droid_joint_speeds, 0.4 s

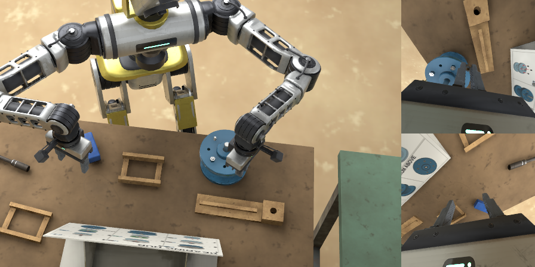R joints 87 68 -65 118 -81 110 -83, 362 -294 961, 0 0 -100, -72 -70 0, 65. L joints 92 32 -78 88 90 -104 92, 487 143 939, 0 1 -100, 59 -80 -1, 12. Torso joints 316. Base. Camera 1249 -288 2466, -50 20 -84, 28 96 6

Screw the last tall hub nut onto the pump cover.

[0.01, 0.00, 0.00, 0.00, 0.00, 0.01, 0.00, 0.41, 0.14, 0.18, -0.12, 0.61, 0.25, 0.08, 0.46, 1.00, -0.003, 0.000, 0.000, 0.000]
